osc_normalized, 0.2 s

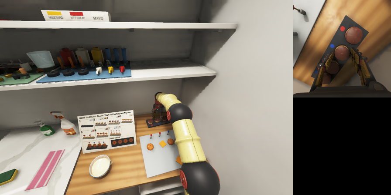R 774 48 45, 0 0 -100, 66 75 0, 63. Base. Camera 69 189 807, 82 -3 -57, -4 -100 0

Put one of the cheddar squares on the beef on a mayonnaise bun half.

[-0.017, -0.005, 0.107, 0.000, 0.000, 0.000, 0.04, 0.000, 0.000, 0.000]
